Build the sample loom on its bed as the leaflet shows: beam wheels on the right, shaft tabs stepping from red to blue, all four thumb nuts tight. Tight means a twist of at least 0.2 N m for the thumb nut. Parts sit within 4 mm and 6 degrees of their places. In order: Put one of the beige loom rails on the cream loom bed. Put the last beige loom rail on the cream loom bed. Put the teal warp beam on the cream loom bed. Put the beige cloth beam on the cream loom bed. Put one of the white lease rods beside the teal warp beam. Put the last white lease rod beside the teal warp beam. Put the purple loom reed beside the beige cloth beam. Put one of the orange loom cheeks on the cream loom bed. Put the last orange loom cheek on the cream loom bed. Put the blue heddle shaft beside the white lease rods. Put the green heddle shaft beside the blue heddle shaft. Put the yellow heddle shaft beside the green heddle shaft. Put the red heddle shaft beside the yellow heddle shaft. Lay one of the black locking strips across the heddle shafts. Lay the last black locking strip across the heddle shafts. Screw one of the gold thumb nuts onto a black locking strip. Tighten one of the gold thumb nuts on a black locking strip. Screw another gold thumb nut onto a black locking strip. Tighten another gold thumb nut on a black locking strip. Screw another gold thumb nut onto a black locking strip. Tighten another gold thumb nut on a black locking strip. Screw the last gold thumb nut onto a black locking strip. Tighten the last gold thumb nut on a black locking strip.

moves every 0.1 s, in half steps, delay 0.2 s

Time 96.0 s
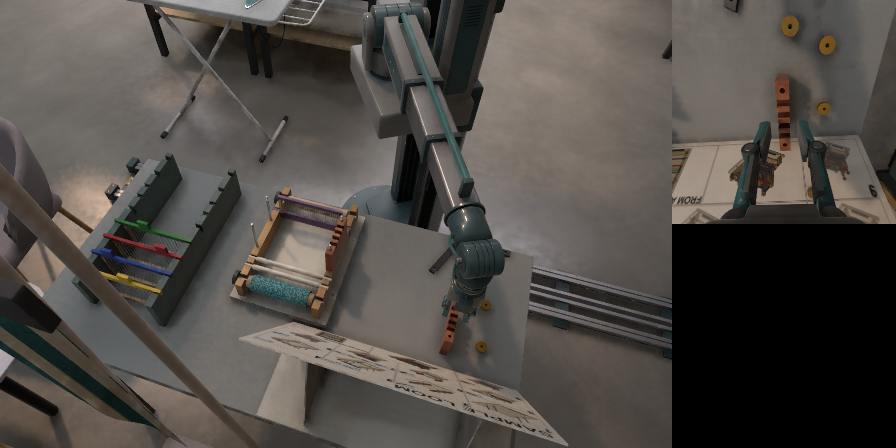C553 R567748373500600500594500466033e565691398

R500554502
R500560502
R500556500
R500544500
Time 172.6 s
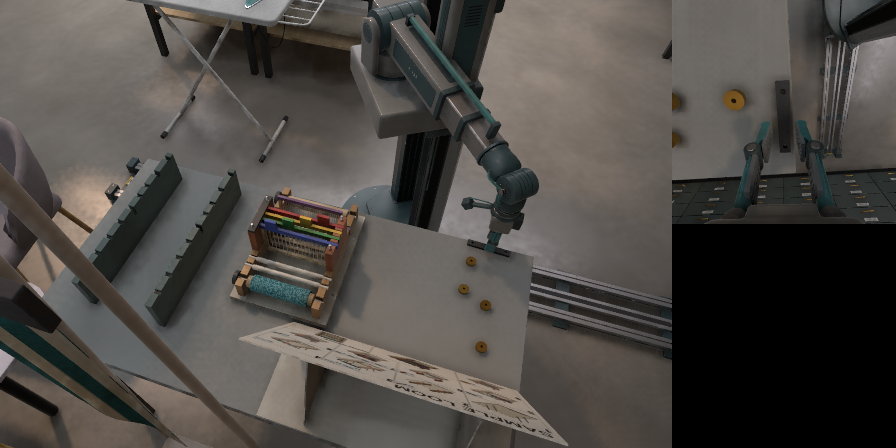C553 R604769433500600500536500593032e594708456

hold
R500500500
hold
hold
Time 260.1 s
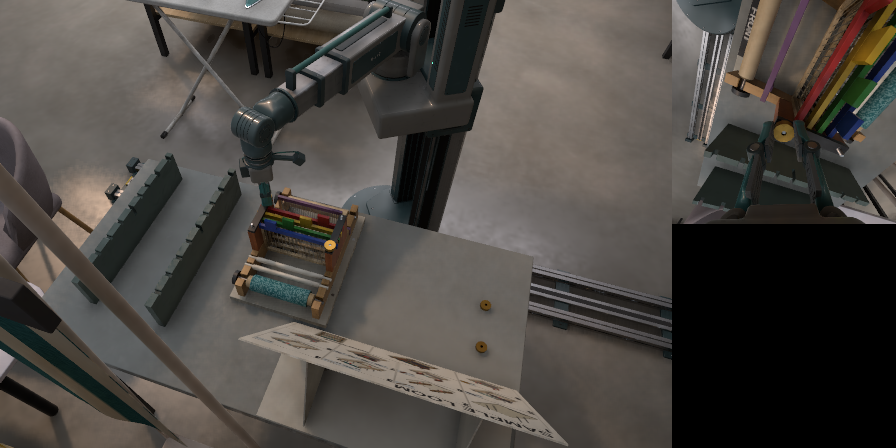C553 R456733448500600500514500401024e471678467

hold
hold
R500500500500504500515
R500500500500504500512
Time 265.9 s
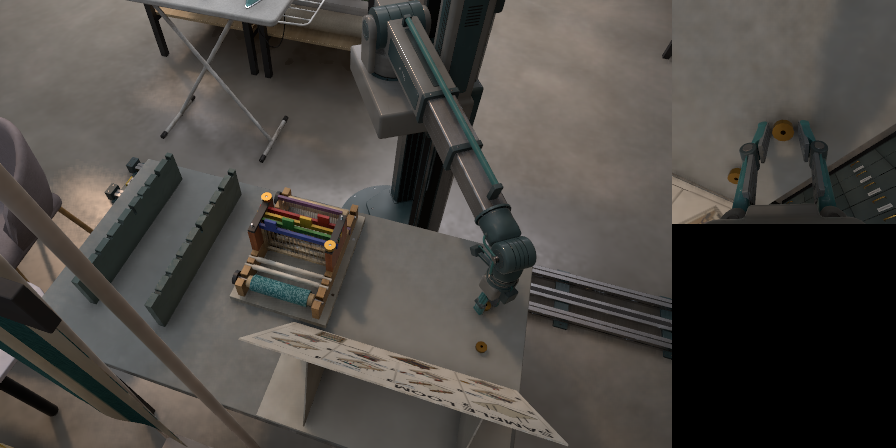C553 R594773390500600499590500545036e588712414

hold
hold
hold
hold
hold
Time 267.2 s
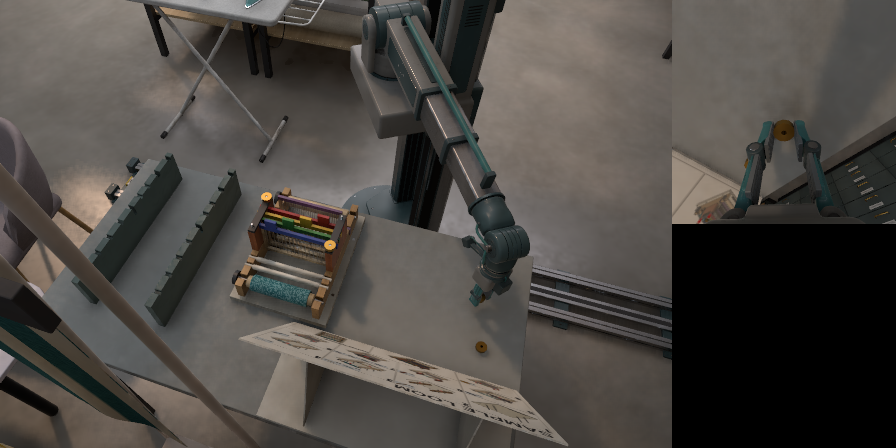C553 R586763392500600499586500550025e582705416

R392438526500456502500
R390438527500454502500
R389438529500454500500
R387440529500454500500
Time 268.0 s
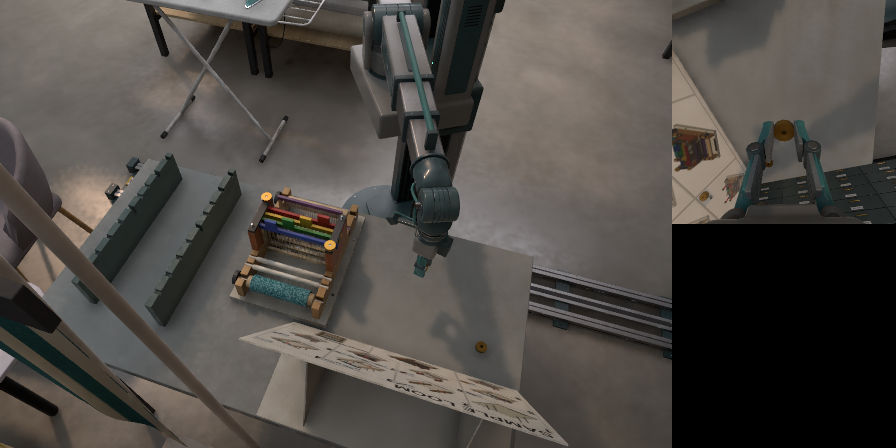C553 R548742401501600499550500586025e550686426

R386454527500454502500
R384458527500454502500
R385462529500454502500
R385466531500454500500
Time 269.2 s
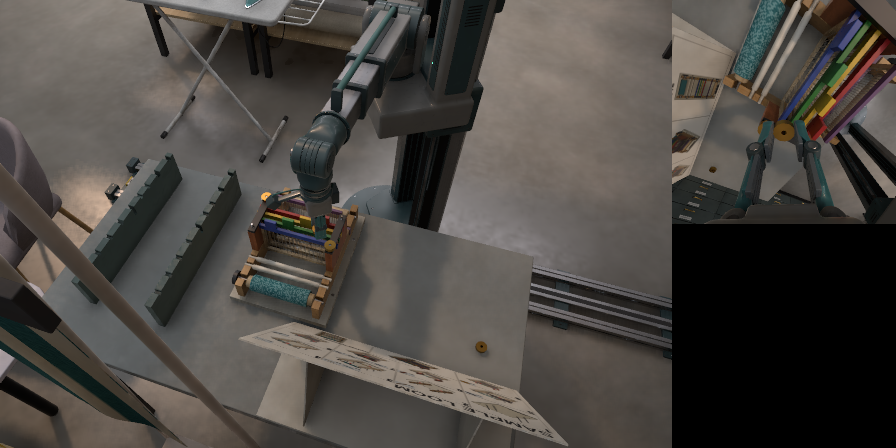C553 R488724416501600499470501595025e498671439

R369494533502456502500
R375498530500462500500
R384502527500468500500
R408514523500478500500
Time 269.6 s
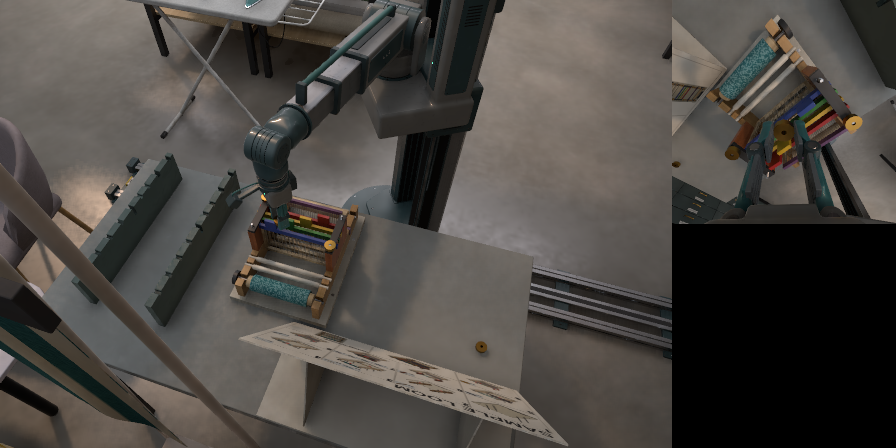C553 R465722421501600500445500584025e479669443

R435522515500486502500
R467522508
R488514503
R498508502
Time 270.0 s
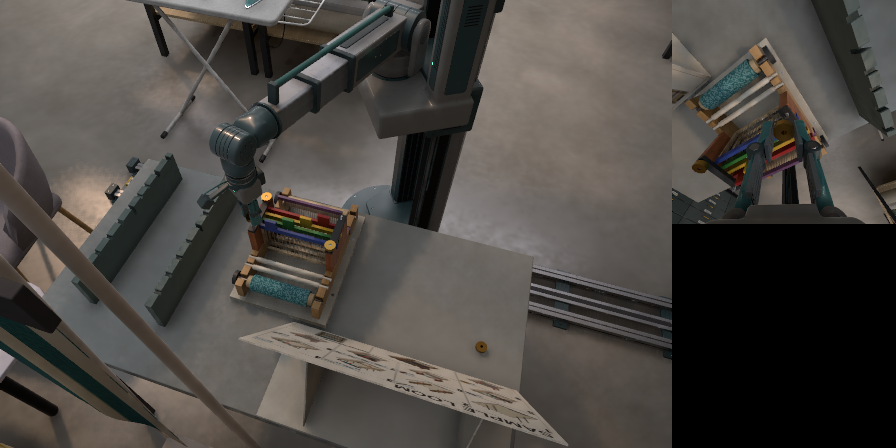C553 R450725425501600500435501576025e464670446

R502506502
hold
hold
hold
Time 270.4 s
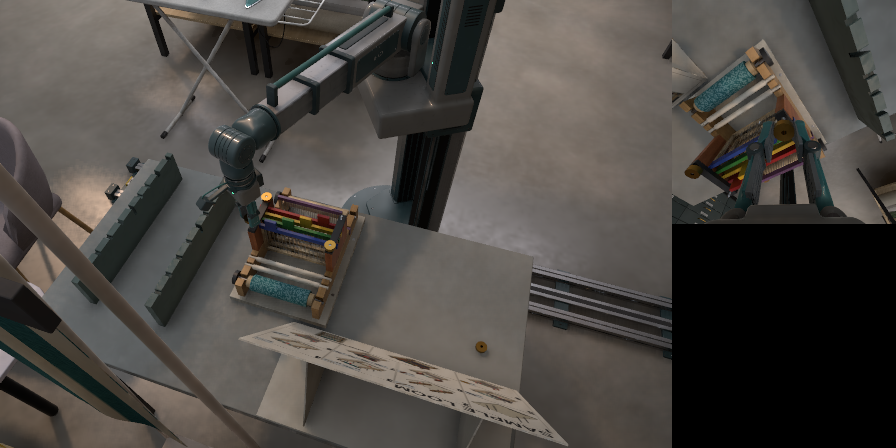C553 R450726425500600500435500576025e463672447

R500502500
R500506500500498500500
R500510500
R500512500
R502512500
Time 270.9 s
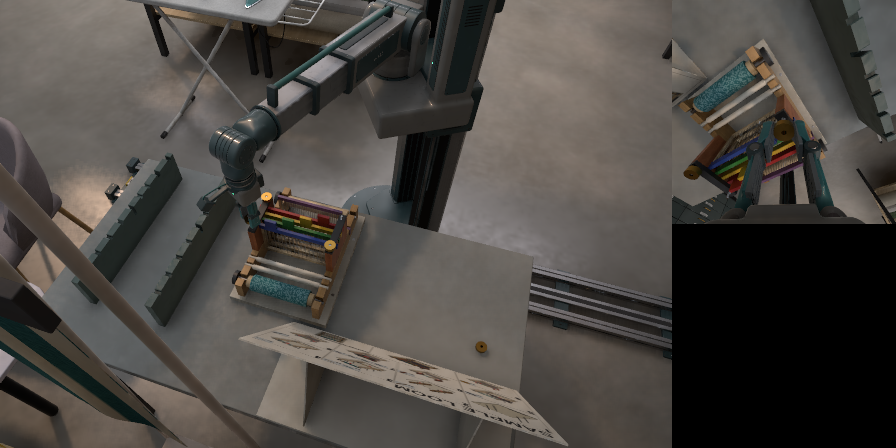C553 R450727425500600500434500575025e463673447

R502512500
R502510500
R500510500
R500510500
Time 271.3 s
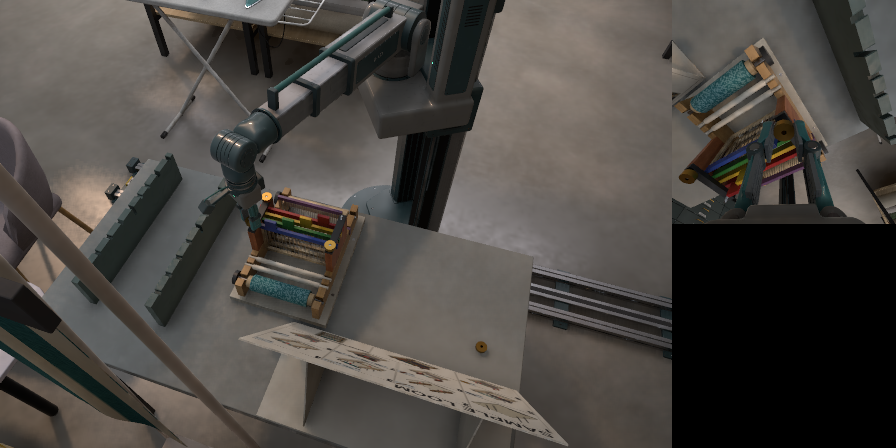C553 R450729425500600500434500575025e463675447

R500512500
R500512500
R500510500
R500510498
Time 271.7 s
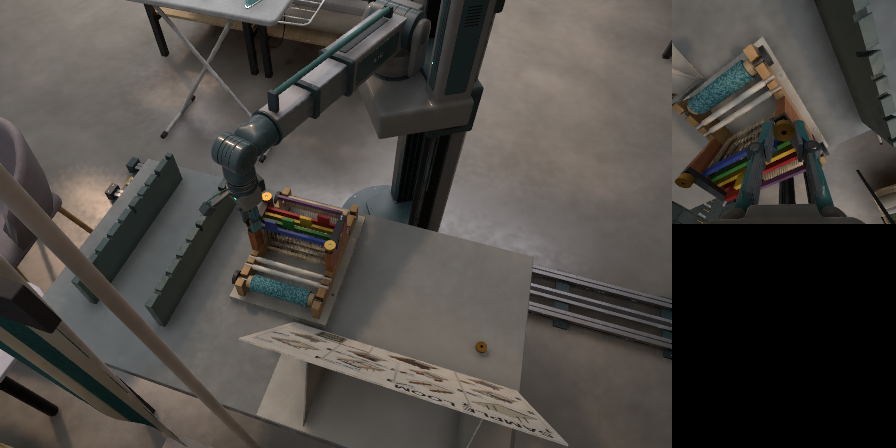C553 R450731425500600500434500575025e463676447

hold
R500500500
hold
hold
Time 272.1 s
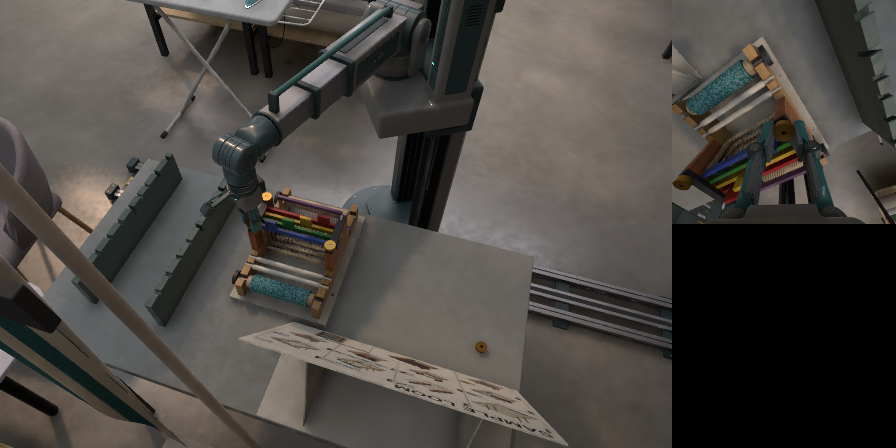C553 R450732425500600500434500575024e463677447

hold
hold
hold
R500500498500550500500
R500498498500600500500
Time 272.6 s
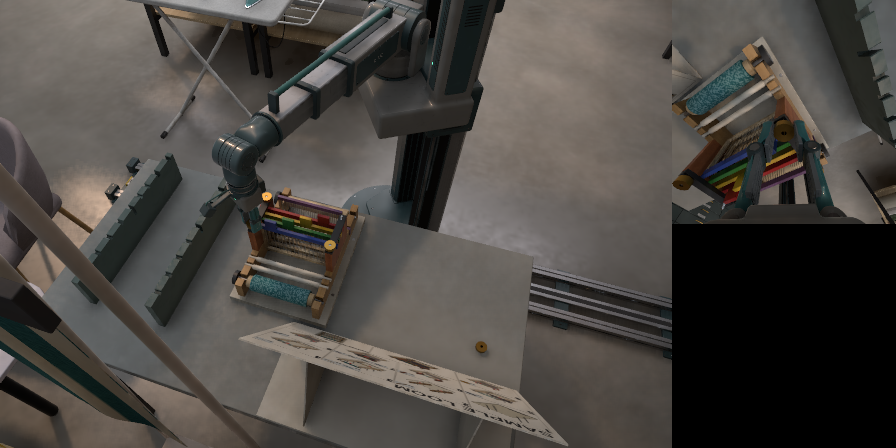C553 R450732425500600500434500575024e463677447

R502498498500636500500
R502498498500646500500
R502498498500650500500
R500498498500650500500
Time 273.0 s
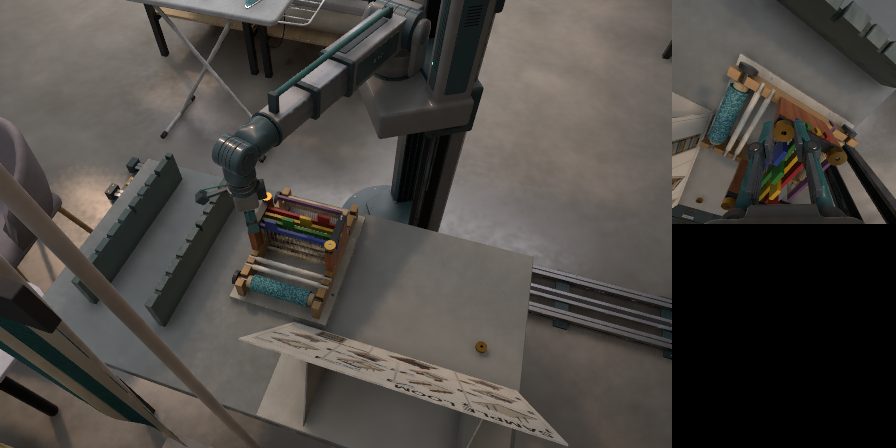C553 R450732425500600500484500599024e463677447

R500498498500650500500
R500500498500650500500
R500500498500650500500
R500500498500650500500
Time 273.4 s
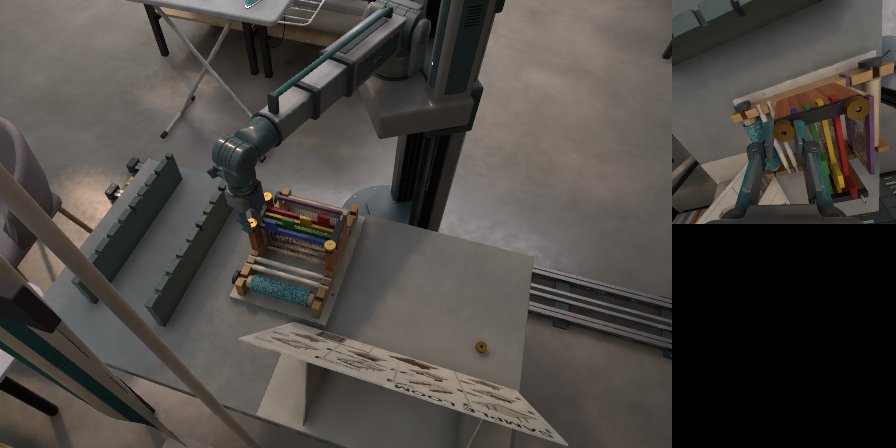C553 R449732425500600500567500574024e463677446

R500498498500652500500
R498498500500652500500
R498498500500650500500
R498498500500650500500
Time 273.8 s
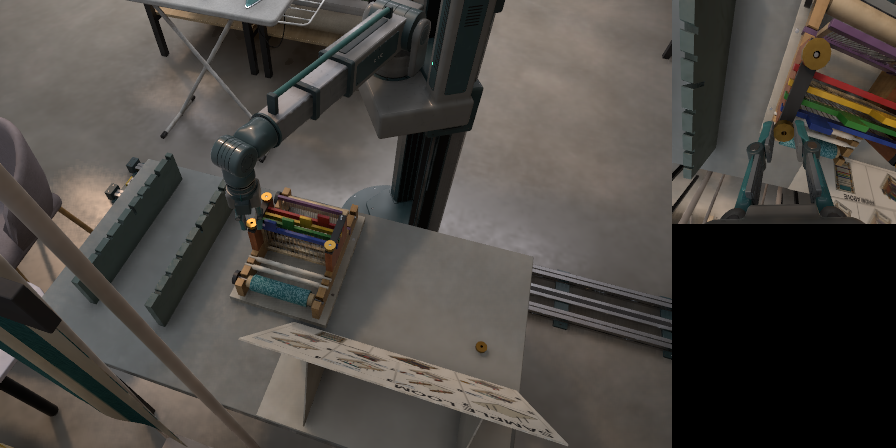C553 R448732426500600500600500494024e463677446

R500498502500650500500
R500498502500650500500
R500498502500650500500
R502498502500650500500
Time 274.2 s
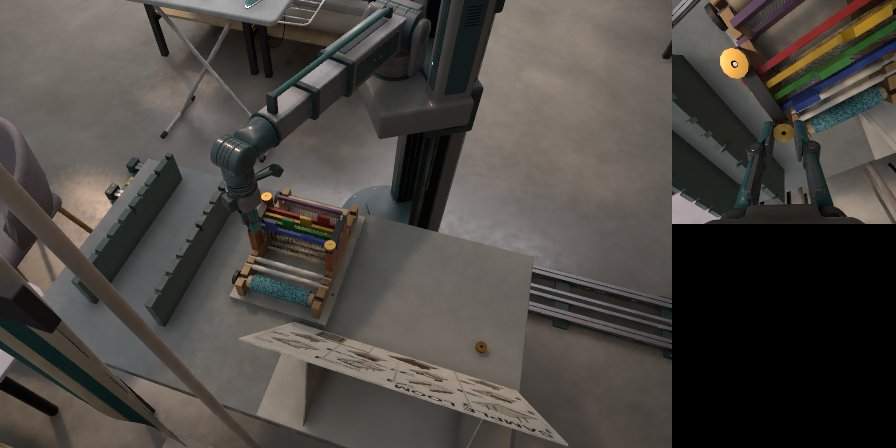C553 R448732426500600500558500419024e463677446

R502498502500652500500
R502498502500652500500
R502498500500650500500
R502498500500650500500
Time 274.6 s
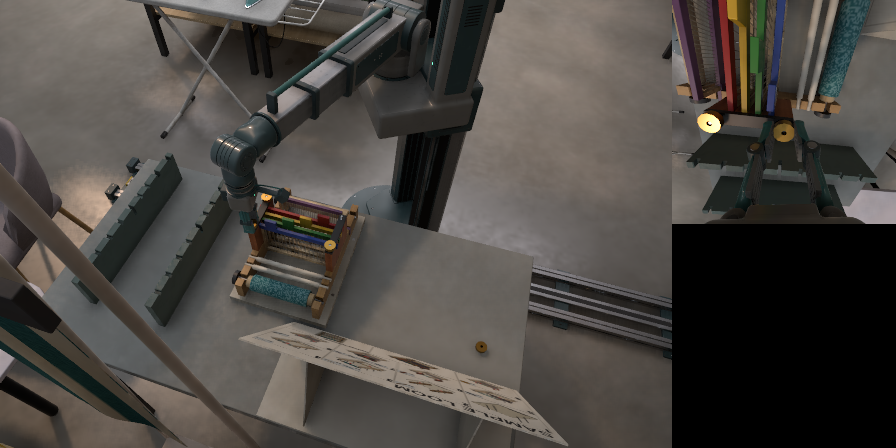C553 R449732427500600500473500404024e463677447

R502498500500650500500
R502498500500650500500
R502498500500650500500
R502498498500642500500
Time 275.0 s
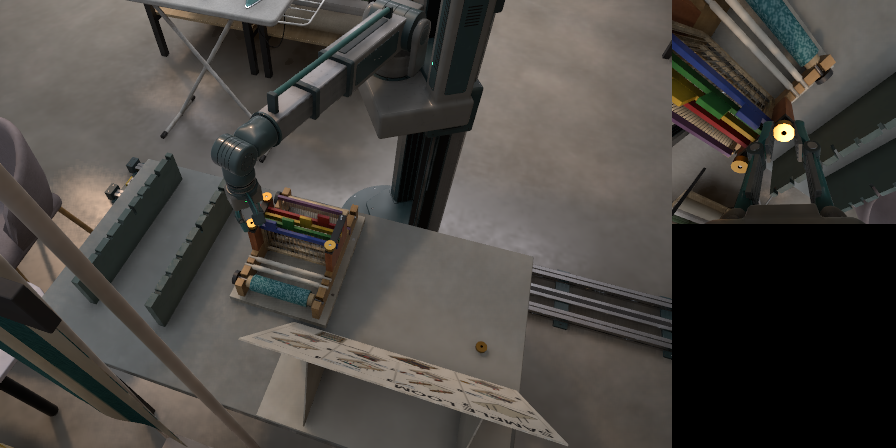C553 R450732426500600500408500461024e463677447

R502498498500602500500
R502498498500554500500
hold
hold
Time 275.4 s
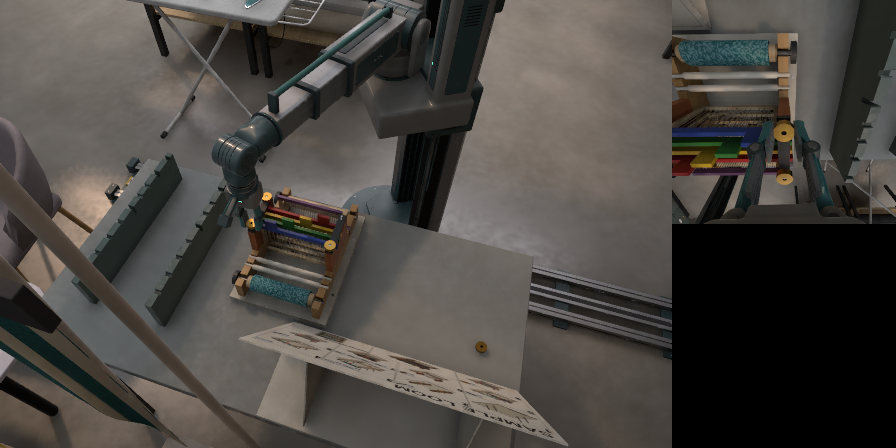C553 R450732426500600500406500533024e463677447

hold
hold
R500500500500500500500
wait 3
R500500498500448500515
R500498496500400500507
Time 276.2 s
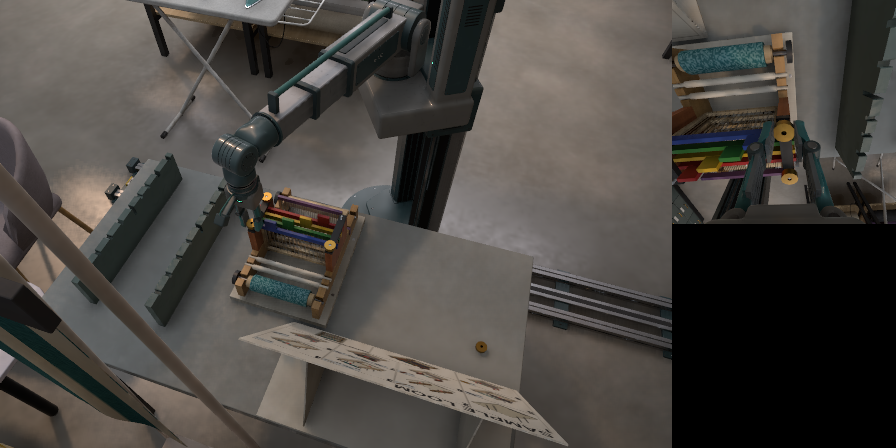C553 R450732426500600500407500538024e463677447

R500498496500362500500
R500498496500352500500
R500500500500350500500
R500500502500350500500
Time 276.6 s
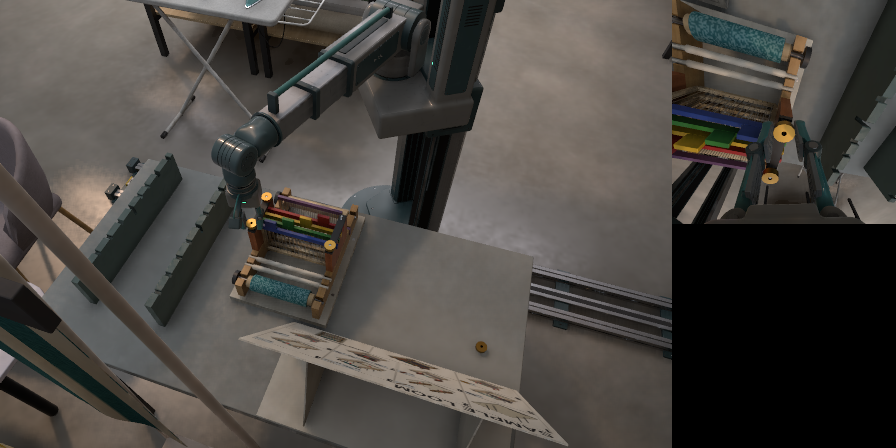C553 R450732426500600500400500493030e463677447

R500502500500348500500
R500500500500348500500
R500500500500348500500
R500500500500350500500
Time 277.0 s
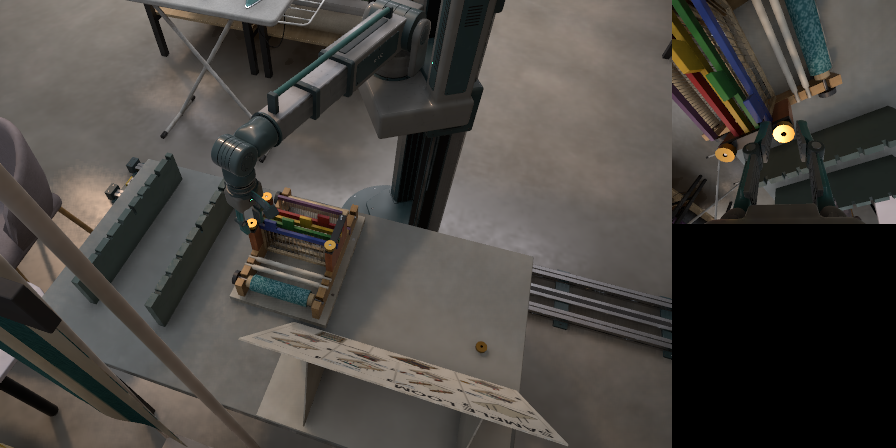C553 R450732426500600500443500418031e463677447

R500500500500350500500
R498500500500350500500
R498500502500348500500
R500500502500348500500
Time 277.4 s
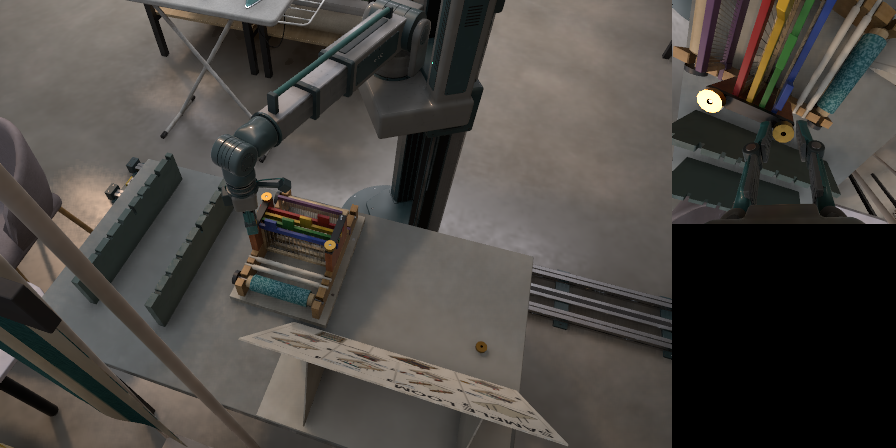C553 R449732426500600500529500404031e463677446

R500500500500348500500
R500500500500350500500
R500500500500350502500
R500500500500350502500
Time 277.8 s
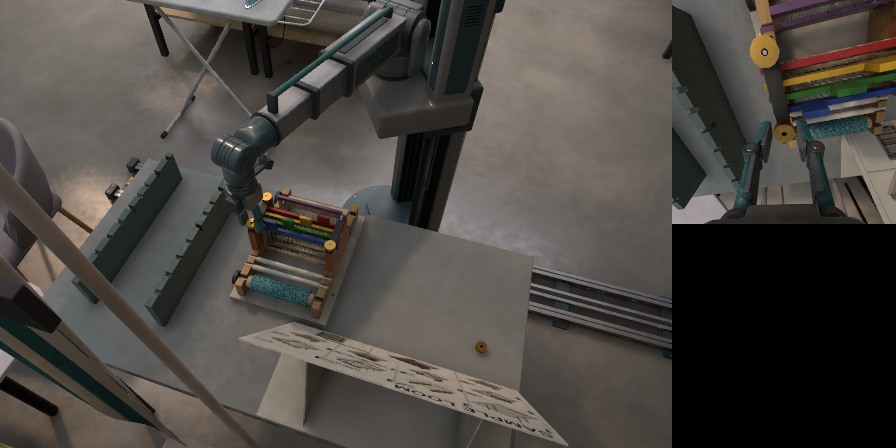C553 R448732426500600500593500463031e463677447

R502500500500348500500
R500500500500348500500
R500500500500348500500
R500500500500350500500
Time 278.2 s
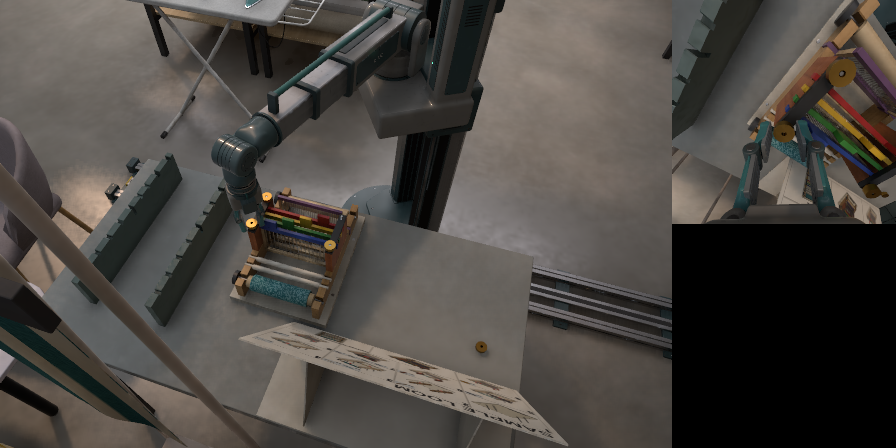C553 R448732425500600500587500550031e463677446

R500500500500350500500
R500500500500350500500
R500500500500348500500
R500500500500356500500
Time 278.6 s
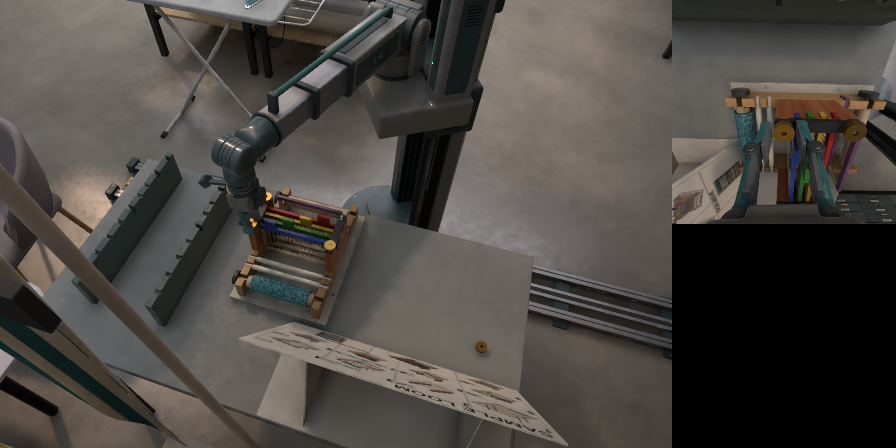C553 R449732425500600500515500599031e463677446

R500500500500398500500
hold
R500500500500482500500
hold
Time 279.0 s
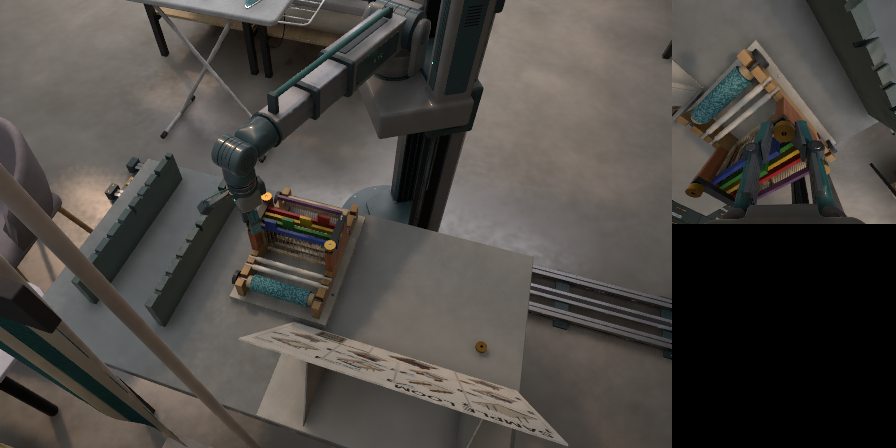C553 R450732425500600500438500578031e463677446

hold
hold
hold
R500500500500550500469
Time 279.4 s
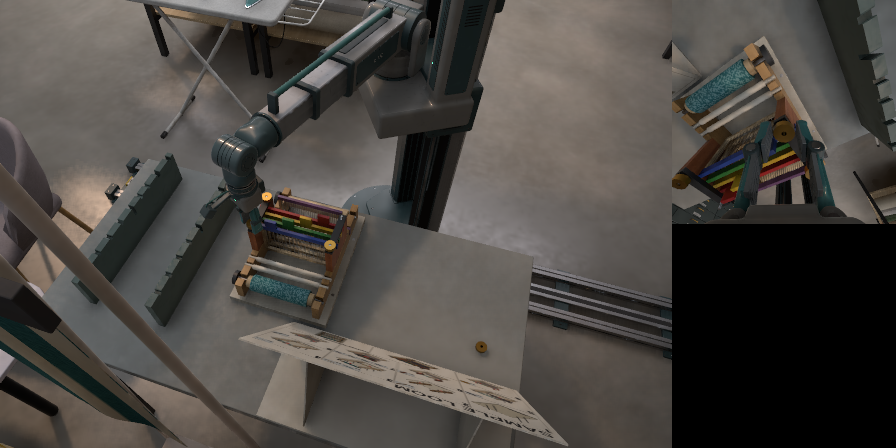C553 R450732425500600500432500573031e463677446

R500500500500600500500
R500500500500638500500
R500500500500648500500
R500500500500650500500
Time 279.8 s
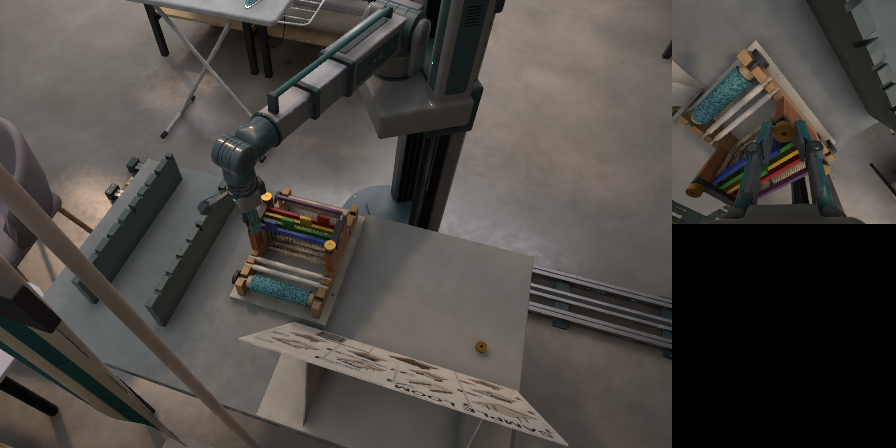C553 R450732425500600500451500587026e463677446

R500500500500650500500
R500500500500652500500
R500500500500652500500
R500500500500652500500
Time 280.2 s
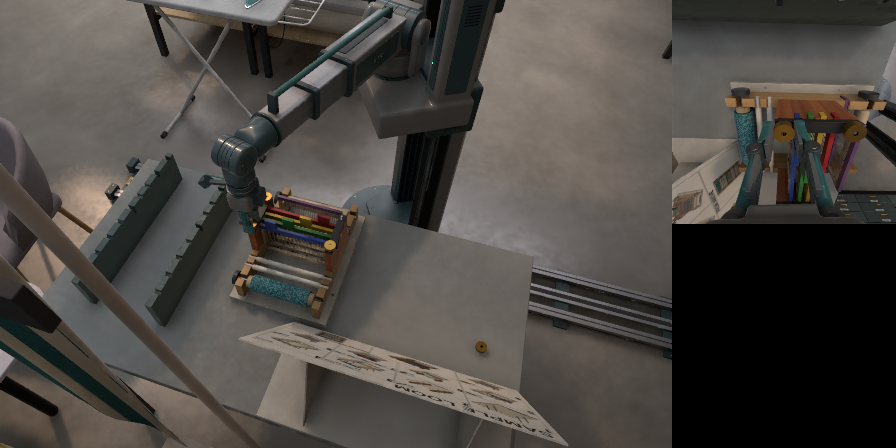C553 R449732425500600500536500593025e463677446

R502500500500650500500
R502500500500650500500
R502500500500652500500
R500500500500652500500
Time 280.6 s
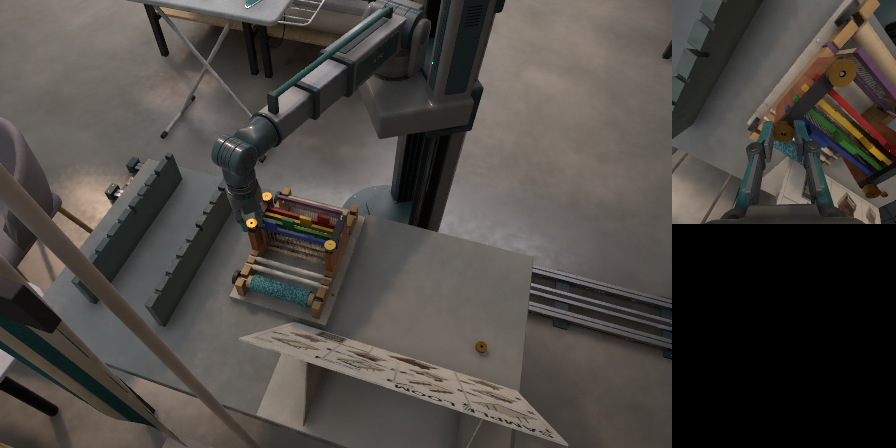C553 R448732426500600500596500529025e463677447

R500500500500652500500
R500500500500650500500
R502500500500650500500
R500500500500652500500
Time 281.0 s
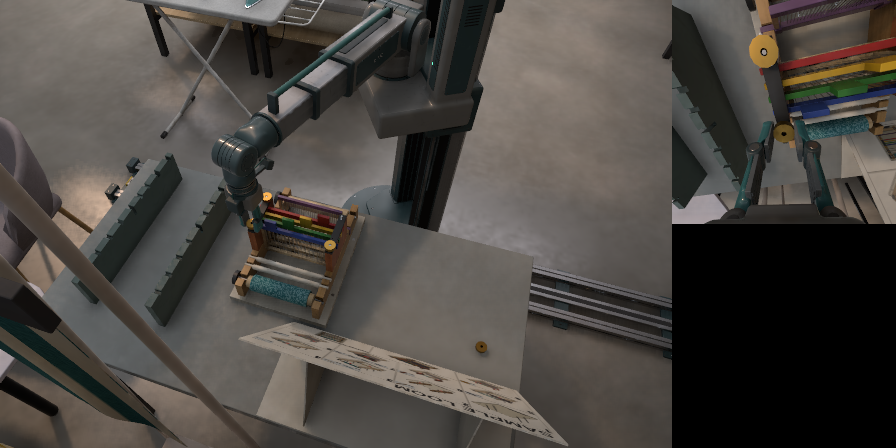C553 R448732426499600500582500443025e463677446

R500500500500652500500
R500500500500652500500
R500500500500650500500
R500500500500650500500
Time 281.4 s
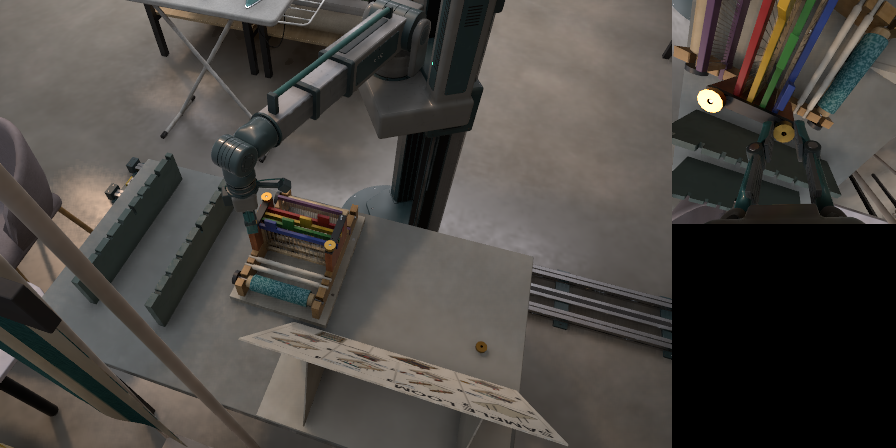C553 R449732427500600500507500400025e463677446

R500500500500652500500
R500500500500652500500
R500500500500652500500
R502500500500650500500
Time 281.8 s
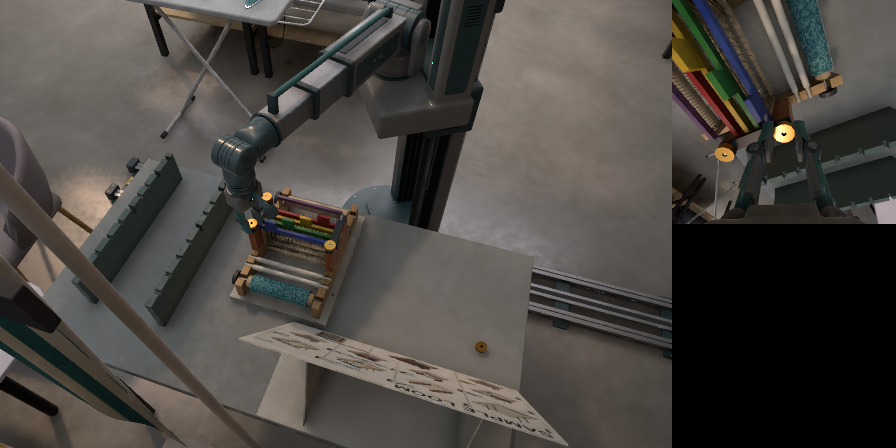C553 R450732426500600501427500432025e463677446

R502500500500642500500
R502500500500602500500
hold
hold
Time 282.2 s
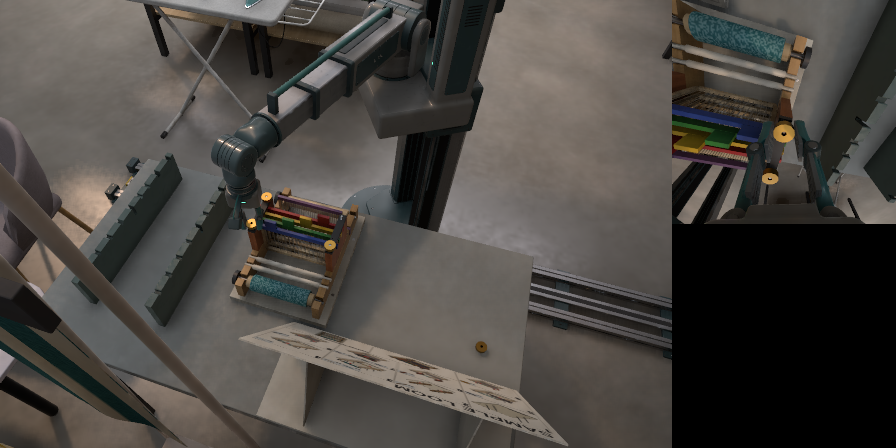C553 R450732426500600500401500514025e463677447

R500498500500504500500
hold
hold
R500498500500450500514
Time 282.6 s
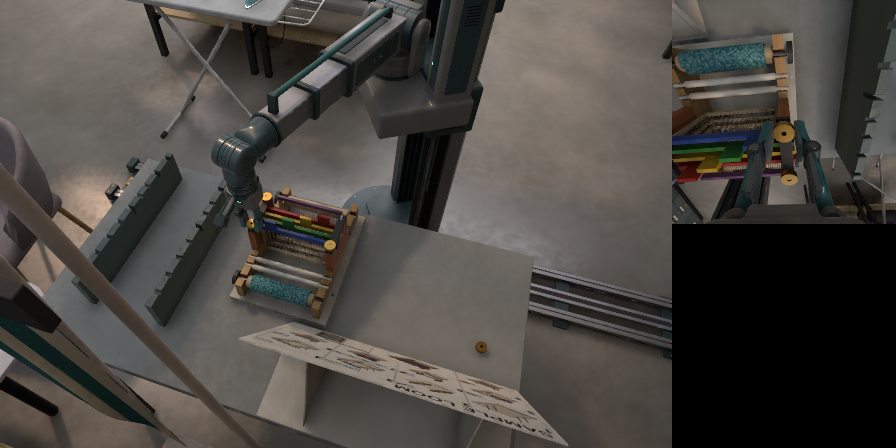C553 R450732425500600500407500537025e463677447

R500498500500400500506
R500498500500362500500
R500498500500352500500
R500502500500350500500
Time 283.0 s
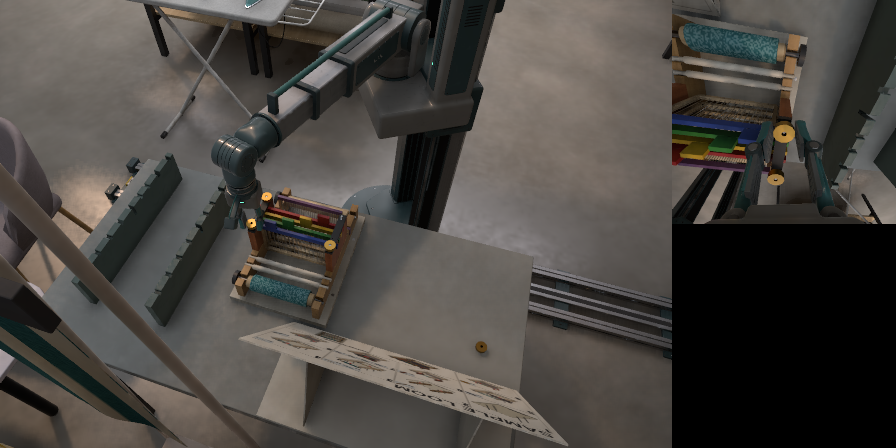C553 R450732426500600500400500503032e463677446

R500502500500350500500
R500502502500350500500
R500500502500348500500
R500500500500348500500
